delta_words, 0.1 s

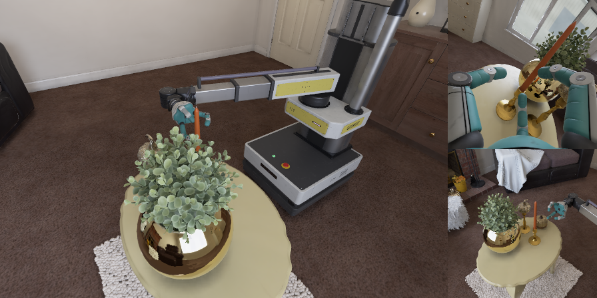R -68 481 698, 56 -1 -83, -83 -1 -56, 57, tips 0 -37 138, 32 18 139, -32 18 139. Camera 1198, 3 64 77, 100 -5 0

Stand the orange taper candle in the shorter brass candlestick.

R right 1 away 1 tipaway 0 open 1t500500500i500500500m500500500
